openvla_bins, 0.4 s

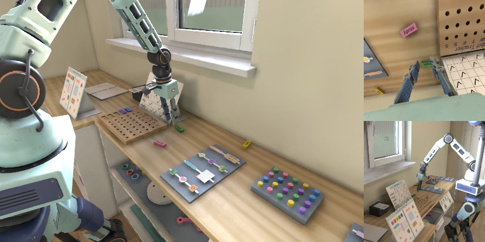R -48 -14 927, 12 80 59, -72 -34 61, 35. Base. Camera 1281, -2 -88 -48

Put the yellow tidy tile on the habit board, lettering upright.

183 151 83 133 128 120 64 128 128 128
